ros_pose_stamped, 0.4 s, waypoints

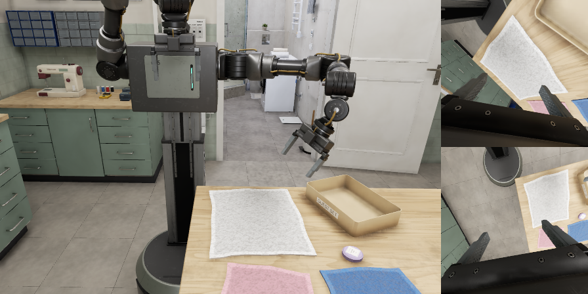R 453 65 458, 0 0 -100, 0 100 0, 110. L 451 450 181, 2 -50 -86, 78 54 -30, 110. Camera 1392 206 632, -92 -1 -39, -1 100 1
right_pose: {position: {x: 0.4529, y: 0.0654, z: 0.4582}, orientation: {x: -0.001, y: 1.000, z: -0.001, w: 0.000}}
right_gripper: {position: 0.1100}
left_pose: {position: {x: 0.4513, y: 0.4503, z: 0.1806}, orientation: {x: 0.418, y: 0.870, z: -0.232, w: 0.120}}
left_gripper: {position: 0.1100}

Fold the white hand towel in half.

right_pose: {position: {x: 0.4522, y: 0.0655, z: 0.4581}, orientation: {x: -0.001, y: 1.000, z: -0.001, w: 0.000}}
left_pose: {position: {x: 0.4928, y: 0.4366, z: 0.2043}, orientation: {x: 0.603, y: 0.781, z: -0.131, w: 0.097}}
